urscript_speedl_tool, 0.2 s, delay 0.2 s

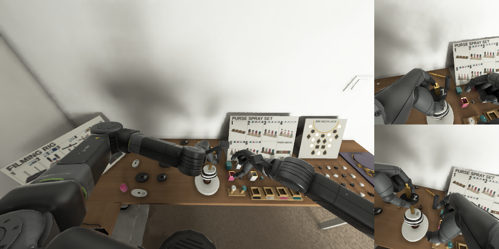R 204 493 284, -46 89 7, 14 0 99, 43, tips 15 7 125, 15 86 125, 7 44 74, -10 40 66, -22 39 59. L 114 475 321, 52 85 7, 13 0 -99, 22, tips 15 -21 125, 15 -71 125, 6 -45 63, -10 -43 56, -22 -42 51. Base. Head 15 42. Camera 1494, 0 66 75, 100 0 0

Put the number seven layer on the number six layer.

speedl(in_tool([0.000, 0.000, 0.000, 0.00, 0.00, 0.00]), a=5) # right
rq_move(140) # right
set_thumb([0.000, 0.000, 0.000]) # right
set_index([0.000, 0.000, 0.000]) # right
set_middle([0.000, 0.000, 0.000]) # right
set_ring([0.000, 0.000, 0.000]) # right
set_little([0.000, 0.000, 0.000]) # right
speedl(in_tool([-0.079, -0.002, 0.119, 0.00, 0.00, 0.00]), a=5) # left
rq_move(237) # left
set_thumb([0.002, -0.005, -0.003]) # left
set_index([0.000, 0.000, 0.000]) # left
set_middle([0.000, 0.000, 0.000]) # left
set_ring([0.000, 0.000, 0.000]) # left
set_little([0.000, 0.000, 0.000]) # left
set_base([0.000, 0.000, 0.00])
set_head([0.00, 0.00])
